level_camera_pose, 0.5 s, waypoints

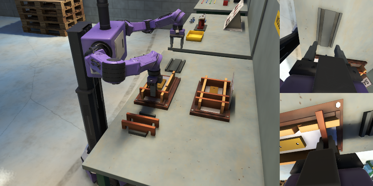R 58 708 1085, 0 100 0, -35 0 -94, 18. L 241 603 1520, 0 100 0, 94 0 -35, 60. Base. Camera 765, -2 55 84, 100 3 0
R514677521500600500465500406018 L560651630500600500594500465060 B500500500

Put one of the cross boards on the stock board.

R514677521500600500465500406028
